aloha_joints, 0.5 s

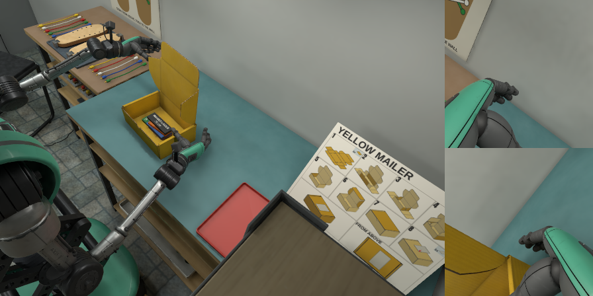R joints 0 17 -6 107 43 -22 67, 558 -147 72, 54 84 -10, 82 -55 -17, 96, tips 18 -13 123, 21 104 125, 4 106 125, -13 107 122, -28 104 102. L joints 33 27 -17 91 27 -36 84, 691 193 164, 59 -73 -35, -78 -63 0, 96, tips 15 13 122, 21 -106 124, 4 -106 126, -13 -106 121, -28 -105 102. Torso joints 272. Base. Camera 73 -651 826, 52 38 -76, 68 -73 10
[0.578, 0.476, -0.295, 1.584, 0.477, -0.635, 1.460, 1.00, 0.015, 0.013, 0.122, 0.021, -0.106, 0.124, 0.004, -0.106, 0.126, -0.013, -0.106, 0.121, -0.028, -0.105, 0.102, 0.003, 0.289, -0.097, 1.862, 0.758, -0.388, 1.171, 1.00, 0.018, -0.013, 0.123, 0.021, 0.104, 0.125, 0.004, 0.106, 0.125, -0.013, 0.107, 0.122, -0.028, 0.104, 0.102, 0.272, 0.000, 0.000, 0.000]

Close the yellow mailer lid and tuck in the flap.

[0.584, 0.473, -0.298, 1.578, 0.478, -0.636, 1.459, 1.00, 0.015, 0.013, 0.122, 0.021, -0.106, 0.124, 0.004, -0.106, 0.126, -0.013, -0.106, 0.122, -0.028, -0.105, 0.102, 0.003, 0.309, -0.117, 1.837, 0.781, -0.345, 1.144, 0.92, 0.000, -0.007, 0.122, 0.021, 0.106, 0.124, 0.004, 0.106, 0.125, -0.012, 0.107, 0.121, -0.028, 0.104, 0.102, 0.271, 0.000, 0.000, 0.000]
